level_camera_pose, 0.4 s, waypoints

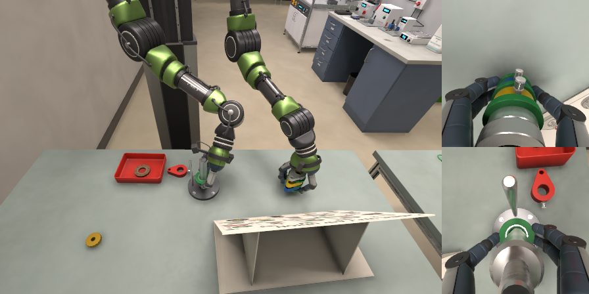R -33 572 431, -37 93 0, -3 -1 100, 49, tips 0 -32 145, 12 34 146, -12 34 147. L 280 604 436, -6 100 -5, 74 1 -68, 49, tips 0 33 145, 12 -33 146, -12 -34 146. Base. Camera 1482, 3 70 71, 100 -4 0
R492643358463593500497499600049t500500500i500500500m500500500 L570651359494600495574501432049t500500500i500500500m500500500 B500500500

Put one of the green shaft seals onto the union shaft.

R492646358464593500497499600052t500498500i500502500m500502500 L570651359494600495574501432034t500484496i500512498m500513497
